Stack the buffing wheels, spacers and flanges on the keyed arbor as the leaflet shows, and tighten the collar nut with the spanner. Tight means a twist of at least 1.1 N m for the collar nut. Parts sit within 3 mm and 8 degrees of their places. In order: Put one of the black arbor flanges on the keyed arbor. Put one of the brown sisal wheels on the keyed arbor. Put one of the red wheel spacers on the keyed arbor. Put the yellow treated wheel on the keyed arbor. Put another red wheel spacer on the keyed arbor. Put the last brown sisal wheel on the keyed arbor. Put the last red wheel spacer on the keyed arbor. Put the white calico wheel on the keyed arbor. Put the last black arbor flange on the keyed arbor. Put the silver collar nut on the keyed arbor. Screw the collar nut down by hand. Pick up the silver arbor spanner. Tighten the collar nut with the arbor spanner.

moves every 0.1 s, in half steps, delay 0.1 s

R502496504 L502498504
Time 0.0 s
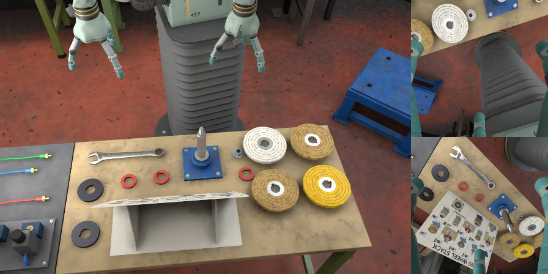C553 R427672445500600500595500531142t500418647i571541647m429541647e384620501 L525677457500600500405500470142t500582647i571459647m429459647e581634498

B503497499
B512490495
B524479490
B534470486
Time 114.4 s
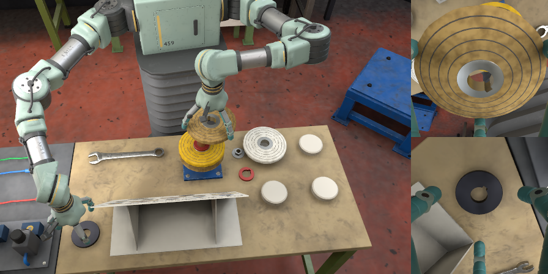C553 R403762360500600500443500582106t500439647i553530647m447530647e381681424 L502721429500600500401500487142t500586644i574458644m427459645e570657447

L465498497500536500500t500475506i472519507m527517507
Lt500477506i475517507m524516507
L496496502499506503500t500479506i477516507m521514507
Lt500471507i468522507m531520507
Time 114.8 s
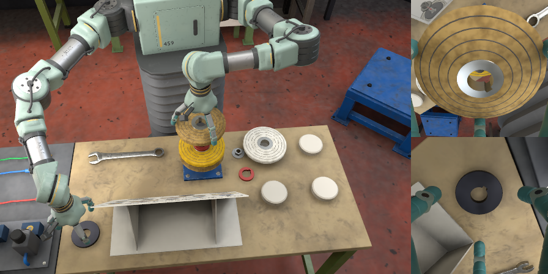C553 R403762360500600500443500582106t500439647i553530647m447530647e381681424 L497721428501600501400501503142t500586644i574458644m427459645e565656446

Lt500469507i466523507m534521507
hold
Lt500473507i470521507m529519507
Lt500476506i474519507m525516507
L504496505t500478506i477517507m522515507
Lt500479506i479516507m520514506
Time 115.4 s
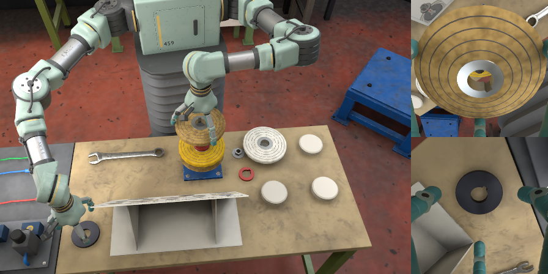C553 R403762360500600500443500582106t500439647i553530647m447530647e381681424 L497721428500600500400500504142t500586644i574458644m427459645e565657446

Lt500471507i469522507m531520507
Lt500469507i466523507m533521507
Lm534521507
Lt500469507i466524507
hold
L503510505
L503532507501500497500
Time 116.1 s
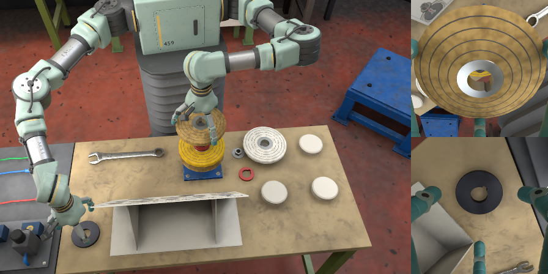C553 R403762360500600500443500582106t500439647i553530647m447530647e381681424 L498721428500600500400500503142t500586644i574458644m427459645e566656446

L504552509
L503562507
R502496504 L503560505
L502552504
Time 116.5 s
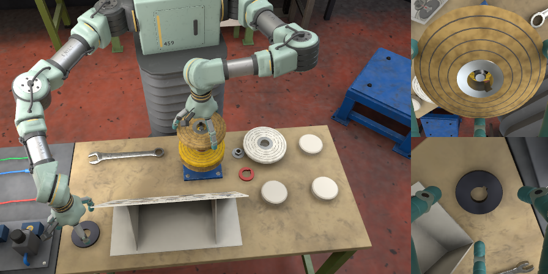C553 R403762360500600500443500582106t500439647i553530647m447530647e381681424 L498729429501600501400501503142t500586644i574458644m427459645e566660445

L502554504
L502568504
L502570504
L502560504t501468507m532522507
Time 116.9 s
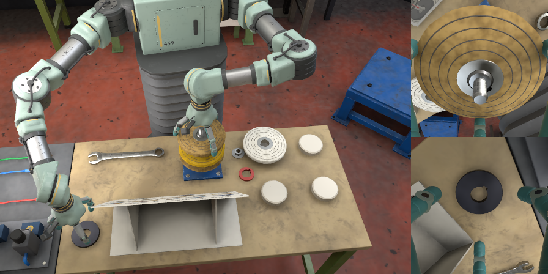C553 R403762360500600500443500582106t500439647i553530647m447530647e381681424 L498739429501600501400501504142t500586644i574458644m427459645e565667444

L503536501
L503518501
hold
hold
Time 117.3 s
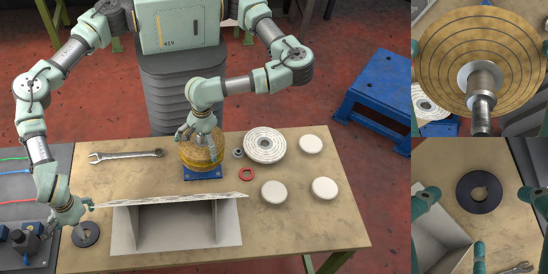C553 R403762360500600500443500582106t500439647i553530647m447530647e381681424 L498746429501600501400501504142t500586644i574458644m427459645e565672443

hold
L502498504t500484505i483512506m516511505
Lt500501500i500500501m500500501
Lt500501500i501499499m499499500
Lt500502500i502499499m498499500
Lt500502499i502499498m498499499
Lt500507495i507496494m493496495
Lt500508494i511493491m492495494
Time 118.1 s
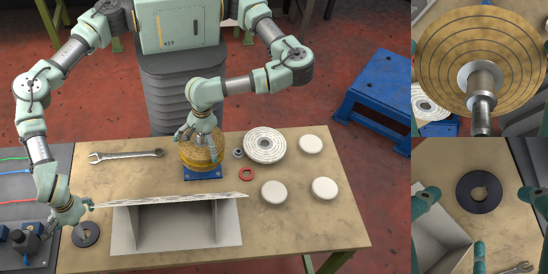C553 R403762360500600500443500582106t500439647i553530647m447530647e381681424 L498746429501600501400501503142t500590643i577456643m424457644e565672443

Lt500505496i508495493m494496495
Lt500501499i503498498
Li498501502m500499499
Lt500499501
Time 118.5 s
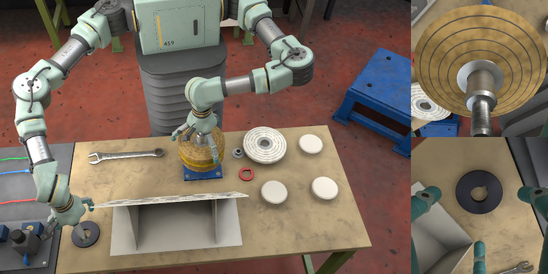C553 R403762360500600500443500582106t500439647i553530647m447530647e381681424 L498746429501600501400501503142t500596638i585451635m417453639e565672443

Li497501502
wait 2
L501484502t500491505i494504505m507504505
L501466502t500487508i491505507m510506508
L501440502i491505507m510506507
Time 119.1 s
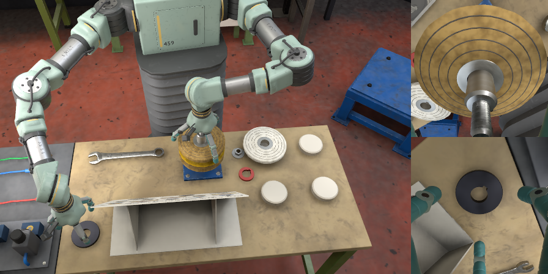C553 R403762360500600500443500582106t500439647i553530647m447530647e381681424 L498746429501600501400501503142t500594640i581453639m419453639e565672443

L502418504t500491504i490506505m510506505
L502404504t500506496i490506503m511507502
L506400504i491506501m509506501
L523408498500488500500i489507500m510506500
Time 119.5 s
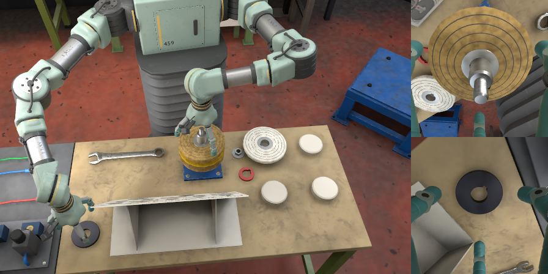C553 R403762360500600500443500582106t500439647i553530647m447530647e381681424 L498735429501600501400501504142t500582646i569460646m432461647e566665444

L546422489500474500500i490506500m510506500
L568448481500460500500i489506500m510505500
L585474475500454500500i489506500m510506500
L590506475500454500500i489506500m510506500
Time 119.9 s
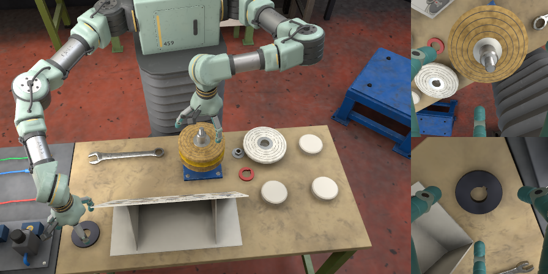C553 R403762360500600500443500582106t500439647i553530647m447530647e381681424 L503722427501600501400501493130t500590641i556468647m445468647e570657448

L588530476500454500500i489506500m510506500
L579552480498454501500i489506500m510506500
L573564481498452501500t500491504i497502500m503501500
L563576483498452501500t500471507i487508498m513508498e538566515
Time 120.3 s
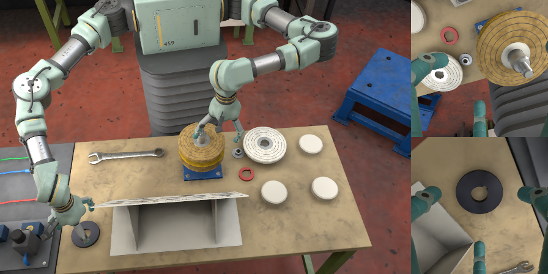C553 R404762360500600500443500582106t500439647i553530647m447530647e381681424 L518727423500600501406500465109t500590641i542476647m458476647e582662454

L558580483499452498500t500479505i497502500m504502500e533572513
L553584486499452498500t500480501e528570513
L549586488499452498500t500487499
L548588488498454501500t500486499
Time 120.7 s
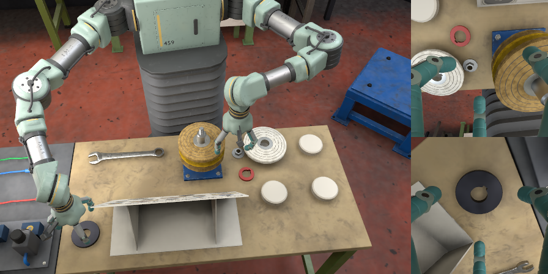C553 R403762360500600500443500582106t500439647i553530647m447530647e381680424 L526738420500600501417500445085t500566647i537479646m463479646e586670456

L546588489498454501500t500487500
L546588489498454501500t500488500
L542584491498456501500t500491499i488507497m512507497
L536568492498464501500t500498500i500499500m499500500
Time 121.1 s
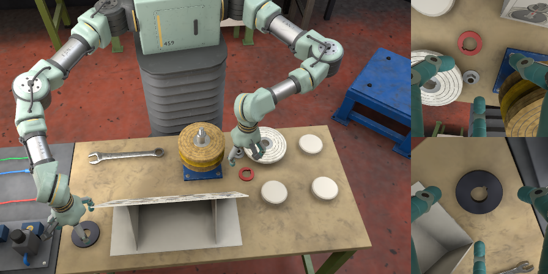C553 R403762360500600500443500582106t500439647i553530647m447530647e381681424 L533752418500600500433500426075t500548647i538478647m462478647e590680458

L527550496500472500500t500499500i502499500m498499500
L516528497
hold
Lt500499500
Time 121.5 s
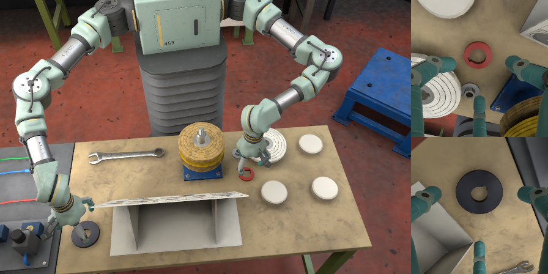C553 R404762360500600500443500582106t500439647i553530647m447530647e381681424 L538761417500600500447500415071t500545646i537479646m463479646e591687460

hold
hold
L500530504497498499500
L498564505497496499500
L498586505
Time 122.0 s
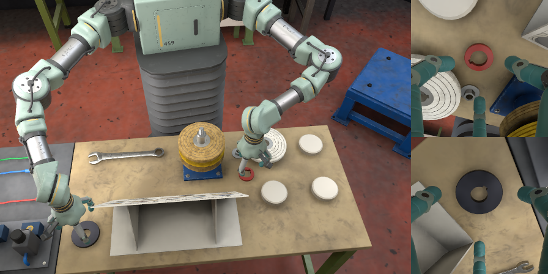C553 R403762360500600500443500582106t500439647i553530647m447530647e381681424 L538762416500600500448500415071t500544646i538479646m462478646e591687460

L500584504500498500500
L501566502
L500548504
L501528502
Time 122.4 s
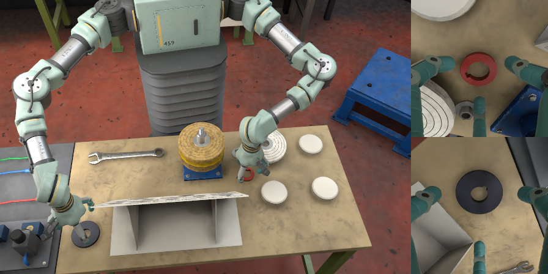C553 R403762360500600500443500582106t500439647i553530647m447530647e381681424 L538776417500600500449500414071t500544646i538479646m462478646e590696461

hold
hold
hold
Lt500496500i497502500m503502500
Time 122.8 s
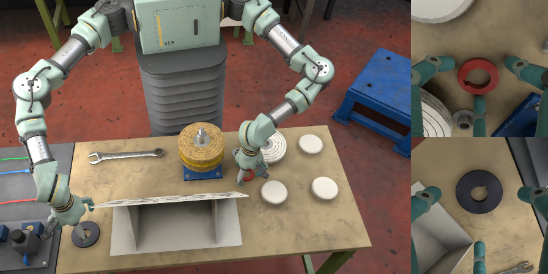C553 R403762360500600500443500582106t500439647i553530647m447530647e381681424 L538779417500600500449500414071t500544646i538479646m462478646e589698461

Lt500488500i490505500m510506500
Lt500488500
Lt500488500i490505500m510506500
Lt500495500i496502500m505503500
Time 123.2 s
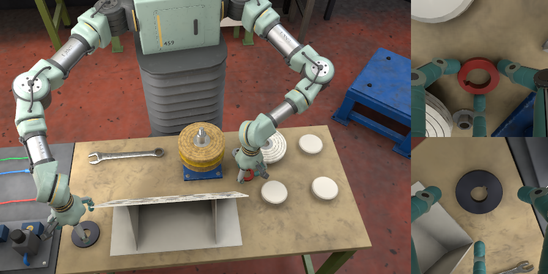C553 R403762360500600500443500582106t500439647i553530647m447530647e381681424 L538779417500600500449500414054t500533647i530482646m469482646e589698461

Lt500497499i496503499m504502499
L502502504t500491497i488508496m512507496
Lt500485494i481512492m520512492
Lt500484494i480512492m521512492
Li480512492
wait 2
L502476504
L500450504500498500500
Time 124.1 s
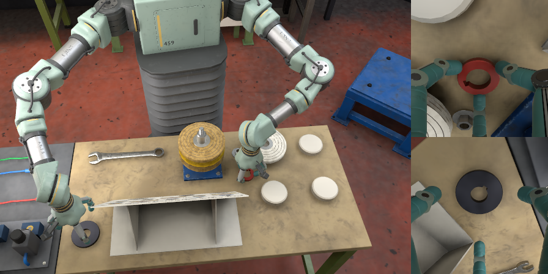C553 R403762360500600500443500582106t500439647i553530647m447530647e381681424 L538779417500600500449500414050t500531646i529483646m471483646e589698461

L494404505500486500500
L484370508500474500500
L474346510500462500500
L468336513500456500500
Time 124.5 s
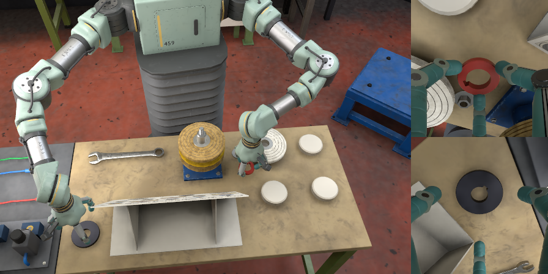C553 R404762360500600500443500582106t500439647i553530647m447530647e381681424 L537765417500600500456500410050t500531646i529483646m471483646e590692460

L465336515500454500500
L461336516500452500500
L453340518500452500500
L440348522500452500500
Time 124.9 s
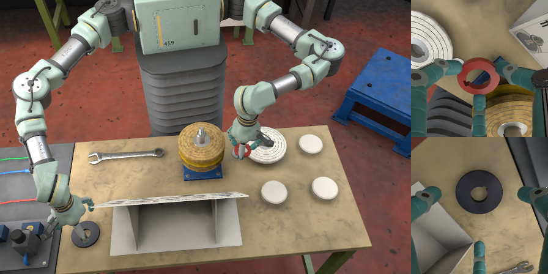C553 R403762360500600500443500582106t500439647i553530647m447530647e381681424 L531740419500600499480499402050t500531646i529483646m471483646e590678458

L414374530500452500500
L388406535500452500500
L368452543502452499500
L363488543502454499500
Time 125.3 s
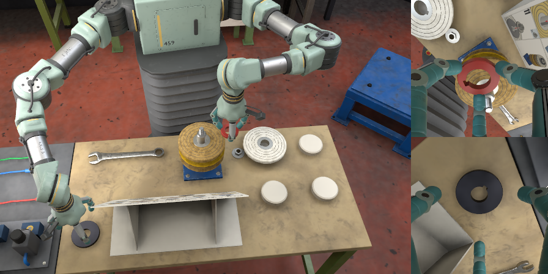C553 R404762360500600500443500582106t500439647i553530647m447530647e381681424 L518721423501600499506499400050t500531646i529483646m471483646e583667454

L383510538500462500500
L412514529500472500500
L450510520501482502500
hold
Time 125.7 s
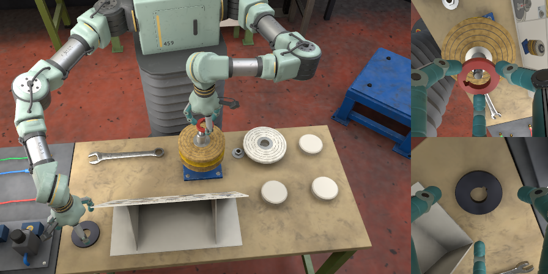C553 R403762360500600500443500582106t500439647i553530647m447530647e381681424 L499722428502600500526499403050t500531646i529483646m471483646e568668445

hold
hold
hold
hold
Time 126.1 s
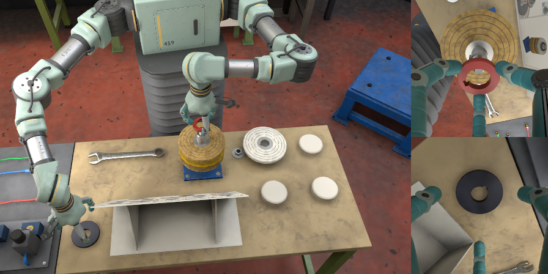C553 R404762360500600500443500582106t500439647i553530647m447530647e381681424 L498722429501600500529500404050t500531646i529483646m471483646e565670443

L501522502497500499500
L504548503
L504564503
L504566503
L504562503500502500500
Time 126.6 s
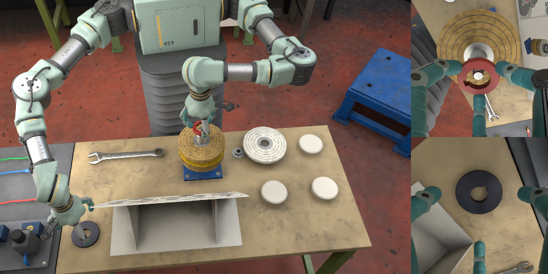C553 R403762360500600500443500582106t500439647i553530647m447530647e381681424 L498728429501600499529499404050t500531646i529483646m471483646e566673443

L502560504
L502552504e498544501
L501540502e501538502
L502524504
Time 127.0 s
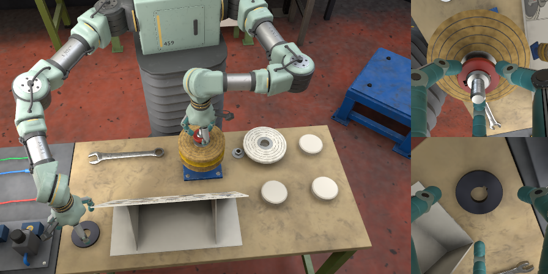C553 R403762360500600500443500582106t500439647i553530647m447530647e381681424 L498738428501600499528499404050t500531646i529483646m471483646e566680443

hold
hold
hold
hold
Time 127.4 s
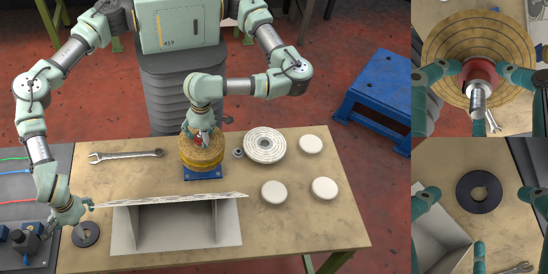C553 R403762360500600500443500582106t500439647i553530647m447530647e381680424 L498741429501600499528499404050t500531646i529483646m470483646e566683443

Lt500492498i489506497m510506497
Lt500501500i499500500m501500500
Lt500502500i501499500m499499500
Lt500502500i502499500m498499500
L501498502t500503500i503498500m497498500
Lt500508500i506497500m494497500
Lm495497500
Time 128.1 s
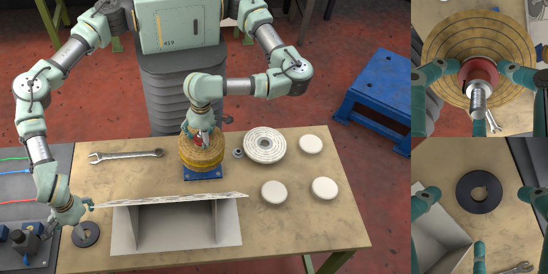C553 R403762360500600500443500582106t500439647i553530647m447530647e381680424 L498741429501600499528499404056t500534647i531482646m468481646e566683443

Lm497499500
hold
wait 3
L502484504t500509500i507496500m493496500
L502468504t500517500i515492500m486491500
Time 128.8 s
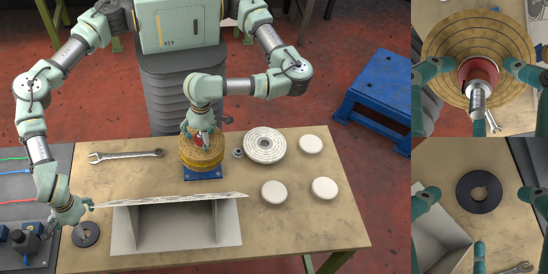C553 R403762360500600500443500582106t500439647i553530647m447530647e381680424 L498741428501600499528499404068t500542647i536479646m464479646e566683443

L502442504t500524500i521488500m479488500
L504422503t500525500i523487500m477486500
L509410505500498500500t500526499i524486499m476486499
L520408508500496500500t500524494i523486493m476486493
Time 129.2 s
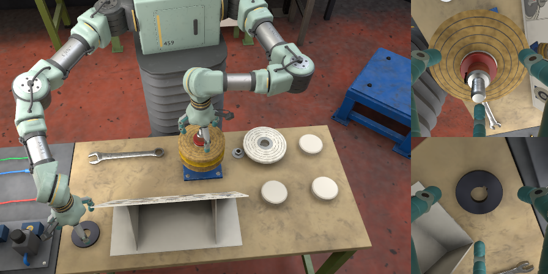C553 R403762360500600500443500582106t500439647i553530647m447530647e381680424 L498735429501600499528499404115t500566647i557468647m444468647e566679443

L543424515500492500500t500523490i520488489m479488489
L565446520500490500500
L585470524500486500500t500509494i508496494
L593488527500486500500
